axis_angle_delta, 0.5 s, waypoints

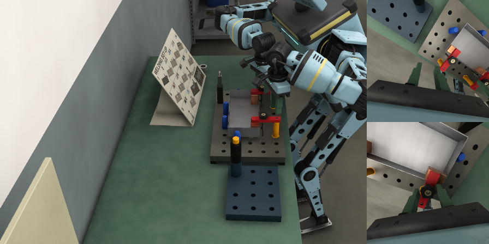R 328 115 139, -1 0 -100, 26 -97 0, 43. L 391 399 236, 1 0 -100, 0 -100 0, 31. Base. Camera 954 1635 1165, -15 -80 -59, -97 23 -7

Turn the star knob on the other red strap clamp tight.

right position: 0.1 0.0 0.1; rotation: -0.01 0.00 -1.00 5.5; gripper: 2.1
left position: 0.0 0.0 0.1; rotation: -0.82 0.54 0.21 0.5
base: 0.0 0.0 0.0
